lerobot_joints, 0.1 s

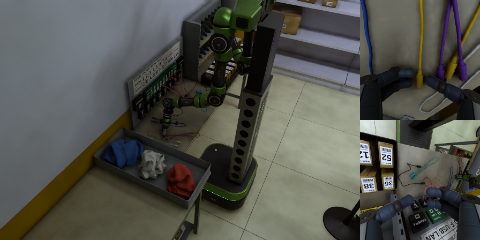R joints 39 -17 142 -1 -108 -137, 300 -322 314, 10 46 -88, -24 87 43, 22, tips 0 -20 129, 12 19 131, -12 19 131. L joints 10 -7 79 -40 -78 -60, 390 345 0, 17 4 -98, -42 90 -4, 20, tips 0 17 127, 12 -19 129, -12 -20 131. Torso joints 760. Base. Camera -432 1627 1490, 35 -66 -67, -88 -48 1
{"right_j1.pos": 38.6, "right_j2.pos": -16.7, "right_j3.pos": 142.4, "right_j4.pos": -0.7, "right_j5.pos": -107.6, "right_j6.pos": -137.4, "right_grip.pos": 18, "right_thumb_x.pos": 0.0, "right_thumb_y.pos": -20.2, "right_thumb_z.pos": 129.4, "right_index_x.pos": 11.5, "right_index_y.pos": 19.4, "right_index_z.pos": 130.9, "right_middle_x.pos": -11.5, "right_middle_y.pos": 19.2, "right_middle_z.pos": 130.5, "left_j1.pos": 9.7, "left_j2.pos": -6.9, "left_j3.pos": 78.6, "left_j4.pos": -40.0, "left_j5.pos": -77.8, "left_j6.pos": -59.8, "left_grip.pos": 16, "left_thumb_x.pos": 0.0, "left_thumb_y.pos": 17.5, "left_thumb_z.pos": 126.9, "left_index_x.pos": 11.5, "left_index_y.pos": -18.5, "left_index_z.pos": 128.8, "left_middle_x.pos": -11.5, "left_middle_y.pos": -20.2, "left_middle_z.pos": 130.8, "t1.pos": 759.8, "forward.pos": 0.0, "left.pos": 0.0, "turn_left.pos": 0.0}

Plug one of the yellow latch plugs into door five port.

{"right_j1.pos": 38.5, "right_j2.pos": -16.6, "right_j3.pos": 142.5, "right_j4.pos": -0.8, "right_j5.pos": -107.7, "right_j6.pos": -137.3, "right_grip.pos": 18, "right_thumb_x.pos": 0.0, "right_thumb_y.pos": -20.2, "right_thumb_z.pos": 129.4, "right_index_x.pos": 11.5, "right_index_y.pos": 19.4, "right_index_z.pos": 130.8, "right_middle_x.pos": -11.5, "right_middle_y.pos": 19.3, "right_middle_z.pos": 130.4, "left_j1.pos": 9.9, "left_j2.pos": -6.9, "left_j3.pos": 78.0, "left_j4.pos": -40.0, "left_j5.pos": -77.3, "left_j6.pos": -59.6, "left_grip.pos": 25, "left_thumb_x.pos": 0.0, "left_thumb_y.pos": 23.9, "left_thumb_z.pos": 130.9, "left_index_x.pos": 11.5, "left_index_y.pos": -22.0, "left_index_z.pos": 131.8, "left_middle_x.pos": -11.5, "left_middle_y.pos": -18.0, "left_middle_z.pos": 130.5, "t1.pos": 759.4, "forward.pos": 0.0, "left.pos": 0.1, "turn_left.pos": 0.0}
